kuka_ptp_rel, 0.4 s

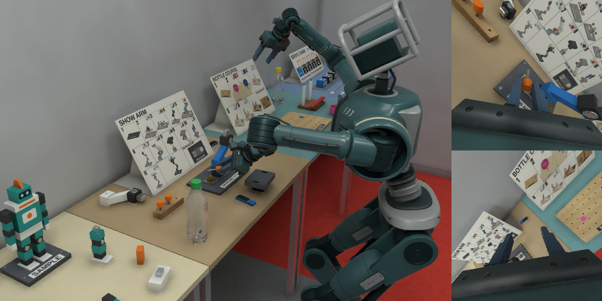R joints 124 74 -82 104 -100 106 78, 440 -443 405, 52 -25 -82, -74 -61 -29, 58. L joints 99 7 -121 102 31 -63 -37, 535 -52 96, 79 -20 -58, 10 -89 45, 20. Torso joints 275. Base. Camera 245 1434 861, 16 -89 -42, -98 -18 0

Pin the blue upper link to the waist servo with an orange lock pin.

L: PTP_REL {A1 0.90, A2 -10.74, A3 -7.50, A4 3.29, A5 -9.23, A6 -8.10, A7 -6.27}
L: GRIP(0.5)
